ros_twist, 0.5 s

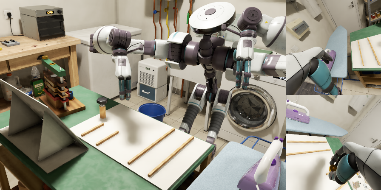R 736 -173 186, 0 0 -100, 83 56 1, 21, tips 21 37 153, 34 79 154, 9 78 154. L 514 252 286, 0 0 -100, -94 -34 0, 119, tips 21 14 152, 30 -130 154, 6 -130 154. Camera 1583 394 684, -78 -44 -44, -50 87 3

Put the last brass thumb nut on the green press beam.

right_twist: {linear: {x: 0.028, y: -0.225, z: 0.082}, angular: {x: 0.00, y: 0.00, z: 0.28}}
right_gripper: {position: 0.006}
right_thumb: {thumb_x: 0.000, thumb_y: 0.000, thumb_z: 0.000}
right_index: {index_x: 0.000, index_y: 0.000, index_z: 0.000}
right_middle: {middle_x: 0.000, middle_y: 0.000, middle_z: 0.000}
left_twist: {linear: {x: 0.000, y: 0.000, z: 0.000}, angular: {x: 0.00, y: 0.00, z: 0.00}}
left_gripper: {position: 0.119}
left_thumb: {thumb_x: 0.000, thumb_y: 0.000, thumb_z: 0.000}
left_index: {index_x: 0.000, index_y: 0.000, index_z: 0.000}
left_middle: {middle_x: 0.000, middle_y: 0.000, middle_z: 0.000}
